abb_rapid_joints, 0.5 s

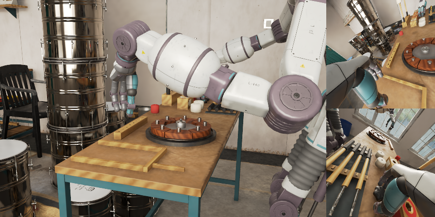R joints 30 67 -36 72 113 -64 -94, 530 -584 30, 0 0 -100, 28 96 0, 55, tips 22 21 153, 34 96 154, 9 96 154. L joints 16 35 9 110 58 -83 -32, 571 386 165, 0 0 -100, -76 64 0, 57, tips 21 -19 153, 34 -96 155, 9 -97 155. Torso joints 539. Camera 103 1283 390, 34 -91 -22, -94 -35 1
T_ROB_R: MoveAbsJ [30.3,66.7,-36.1,72.4,113.4,-64.5,-94.5], vmax, fine, tool0;
T_ROB_R: g_MoveTo 54.5;
T_ROB_R: Set_thumb [21.6,20.8,153.0];
T_ROB_R: Set_index [33.9,95.9,154.5];
T_ROB_R: Set_middle [8.8,95.6,154.1];
T_ROB_L: MoveAbsJ [15.9,34.9,8.9,110.1,58.0,-82.6,-32.3], vmax, fine, tool0;
T_ROB_L: g_MoveTo 56.5;
T_ROB_L: Set_thumb [21.4,-19.4,153.1];
T_ROB_L: Set_index [33.7,-96.2,154.7];
T_ROB_L: Set_middle [9.0,-96.6,154.6];
Set_torso [539.4];

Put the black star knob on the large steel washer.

T_ROB_R: MoveAbsJ [30.2,66.6,-36.1,72.5,113.3,-64.2,-94.4], vmax, fine, tool0;
T_ROB_R: g_MoveTo 50.7;
T_ROB_R: Set_thumb [21.4,22.6,153.1];
T_ROB_R: Set_index [33.4,95.3,154.4];
T_ROB_R: Set_middle [8.8,96.2,154.1];
T_ROB_L: Set_thumb [21.3,-18.7,153.1];
T_ROB_L: Set_index [33.7,-96.1,154.7];
T_ROB_L: Set_middle [8.9,-96.7,154.6];
